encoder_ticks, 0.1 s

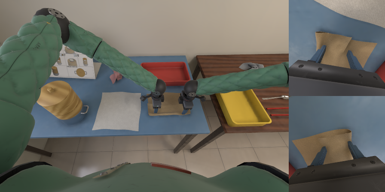R joints 83 53 -123 121 62 -60 -15, 552 -253 14, 1 0 -100, -100 -4 -1, 69. L joints 88 13 -127 110 72 -57 16, 561 -73 14, 2 0 -100, 100 4 2, 68. Torso joints 805. Base. Head 0 55. Camera 135 -4 753, 57 0 -82, 0 -100 0
2989,2654,644,3430,2751,1368,1877,69,3049,2197,606,3297,2865,1404,2228,68,805,0,0,2048,2049,2673

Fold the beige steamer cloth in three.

2990,2651,643,3425,2749,1372,1877,77,3051,2197,607,3293,2865,1404,2224,77,804,0,0,2048,2050,2673
